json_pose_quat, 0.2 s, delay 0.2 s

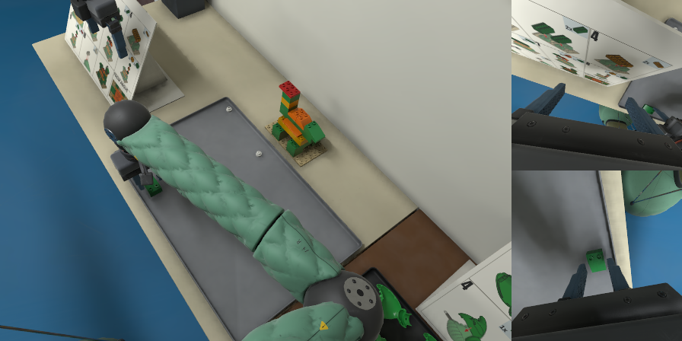R 548 186 827, 0 0 -100, -99 16 0, 38. L 671 465 996, 0 0 -100, 0 -100 0, 110. Camera 383 -284 1594, 41 35 -84, 71 -70 5
{"right": {"position": [0.548, 0.186, 0.827], "rotation": [0.001, 0.649, -0.761, 0.001], "gripper": 0.038}, "left": {"position": [0.671, 0.465, 0.996], "rotation": [0.001, 1.000, 0.000, -0.001], "gripper": 0.110}}

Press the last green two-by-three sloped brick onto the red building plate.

{"right": {"position": [0.549, 0.186, 0.818], "rotation": [0.002, 0.645, -0.764, 0.001]}}
